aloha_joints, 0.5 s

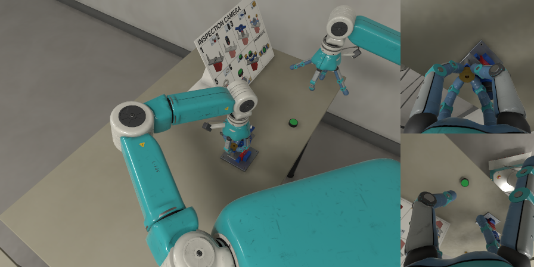R joints 86 62 -60 91 98 -103 -74, 498 -275 219, 0 0 -100, -55 84 0, 50, tips 0 -32 123, 93 0 111, 0 32 123, -95 0 110. L joints 96 34 -80 101 -83 83 122, 405 40 117, 0 0 -100, 81 58 0, 19, tips 0 16 123, 17 0 123, 0 -16 123, -16 0 123. Torso joints 404. Camera -109 305 897, 60 -18 -78, -29 -96 0
[1.673, 0.586, -1.394, 1.761, -1.451, 1.452, 2.123, 0.15, 0.000, 0.016, 0.123, 0.017, 0.000, 0.123, 0.000, -0.016, 0.123, -0.016, 0.000, 0.123, 1.501, 1.074, -1.051, 1.587, 1.709, -1.793, -1.292, 0.40, 0.000, -0.032, 0.123, 0.093, 0.000, 0.111, 0.000, 0.032, 0.123, -0.095, 0.000, 0.110, 0.404]

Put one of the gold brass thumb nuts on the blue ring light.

[1.641, 0.579, -1.358, 1.761, -1.476, 1.481, 1.196, 0.03, 0.000, 0.007, 0.119, 0.005, 0.002, 0.118, 0.001, -0.004, 0.118, -0.005, 0.002, 0.118, 1.501, 1.073, -1.051, 1.586, 1.709, -1.792, -1.293, 0.40, 0.000, -0.031, 0.123, 0.096, 0.000, 0.109, 0.000, 0.032, 0.123, -0.097, 0.000, 0.108, 0.404]
